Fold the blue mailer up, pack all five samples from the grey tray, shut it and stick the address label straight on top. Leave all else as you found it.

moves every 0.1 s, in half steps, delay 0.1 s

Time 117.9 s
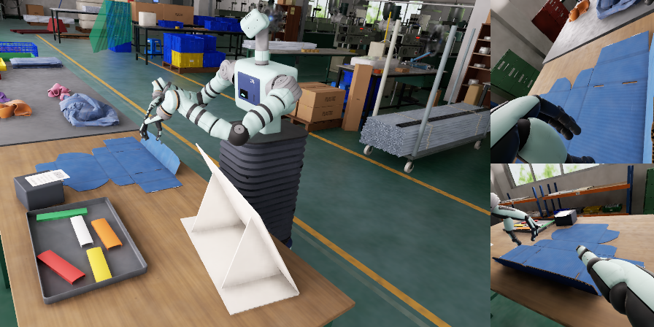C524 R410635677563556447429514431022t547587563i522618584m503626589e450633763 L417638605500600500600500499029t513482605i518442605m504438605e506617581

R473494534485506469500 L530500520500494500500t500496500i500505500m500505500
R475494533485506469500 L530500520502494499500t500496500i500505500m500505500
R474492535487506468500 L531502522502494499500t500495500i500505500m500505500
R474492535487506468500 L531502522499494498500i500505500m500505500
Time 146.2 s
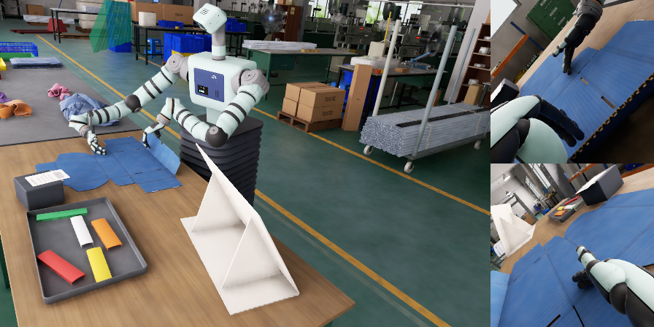C524 R363659624597522499493529404000t547587563i518589604m505590605e371630699 L409657630501600500582500557031t513494604i518451606m504449605e485626595

Li500506500m500505500
Rm495506499 Lm500505499
Lt500495500m500501499
Rm495505499 Lt500486500i499506498m500502499
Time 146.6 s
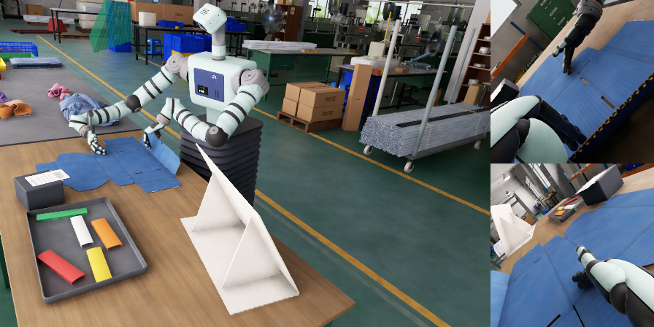C524 R363659624597522499493529404000t547587563i518589604m505590605e371630699 L409657630501600500582500557025t513494604i518457606m504455605e485626595

Lt501475496i499511494m500504497
Lt503466491i498517490m500508495
Lt503472490i499515490m500508495
Lt502477491i498518489m500509497
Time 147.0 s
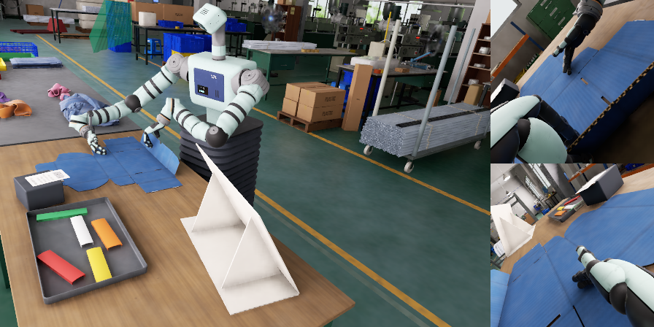C524 R363659624597522499493529404000t547587563i518589604m505589605e371630699 L409657630501600500582500558002t513476603i516465602m504459602e485626595

Rm495504500 Lt502477491m500507499
Lt502476491i497519488m500507499
Lt502475490i497518488
Rm495505499
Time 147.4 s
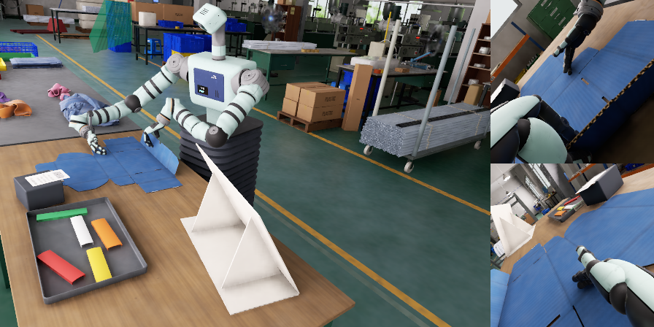C524 R362659624597522499493529404000t547587563i518589604m505589606e371630699 L409657630500600500582500558000t513476603i517466602m505465602e485626595

Rm495506498
Rm495507498 Li497517489m500507496
hold
Rm495507498
hold
Rm495507498
Rm495508498 Li497516489m501508495
Rm495507498 L503496501
Rm495507499 L502486499
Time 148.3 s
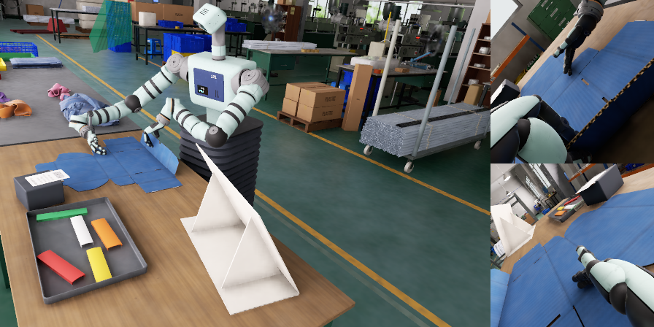C524 R363659624597522500493529404000t547587563i518589604m505589605e371630699 L409657630500600499582500557000t513476603i517466602m504465602e485626595

Rm495506499 L501476497503500496500m501509494
L498470497
L495466496503500496500
Rm495505499 L495466496
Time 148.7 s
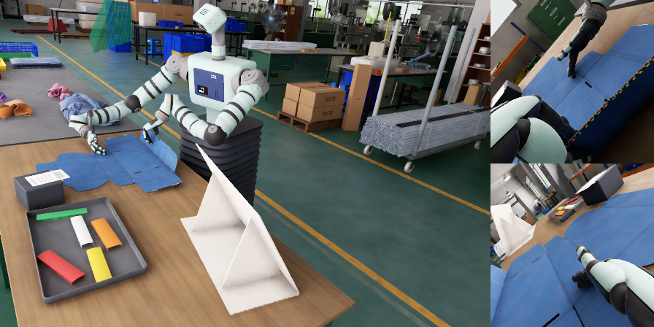C524 R363659624597522499493529404000t547587563i518589604m505589605e371630699 L408652629502600500582498557000t513476603i517466602m504465602e483625595

L493466495503500498500i497515490m501509493
L492464493503500498500
L491464491503500496500
L488464491
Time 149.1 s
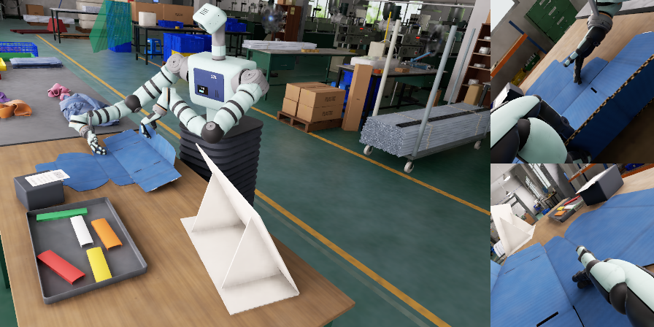C524 R363659624597522499493529404000t547587563i518589604m505589605e371630699 L406645628504600503582495557000t513476603i517467602m504466602e480622595

L487466489501500497500e481468487
L487470489e481454479
L485470490502498499500e483456482
L484470488503498498500i497514491m501509493e484468493
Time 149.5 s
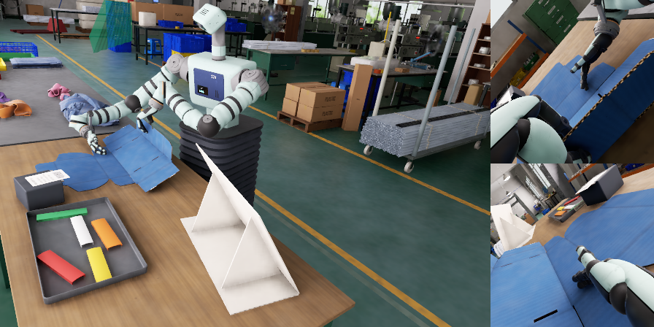C524 R363659624597522499493529404000t547587563i518589604m505589605e370631699 L403639625506600503582494557000t513476603i517467602m504466601e476615592

L487474489
L492480493
L495486496500500500500
Lm501510492
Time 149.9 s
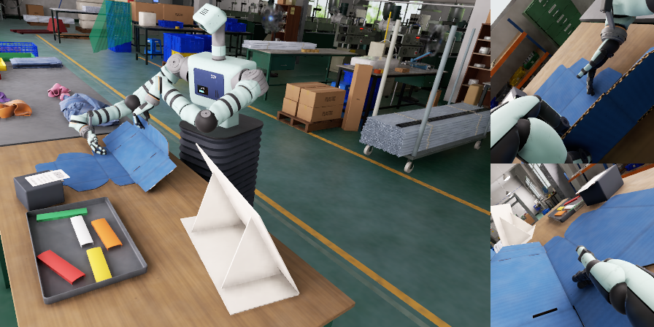C524 R363659624597522499493529404000t547587563i518589604m505589605e371631699 L400634624507600505581492557000t513476603i517467602m504466601e474610591

Rm495505500
L502496499500500500500
hold
Rm495505499
Rm495505498 Lm501511491
L498494497
Rm495504498 L494488494502500499500
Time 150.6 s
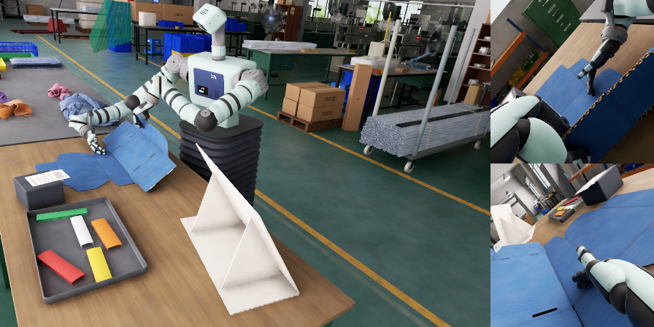C524 R362659624597522499493529404000t547587563i518589604m505589605e370631699 L400634623507600505582491557000t513476603i517467602m504466601e473609591

Rm495504498 L487482489501500497500
Rm495505498 L479474487501500497500
Rm495505499 L475472484t503474490i498513492m501511490
Rm495504500 L476474481502500499500
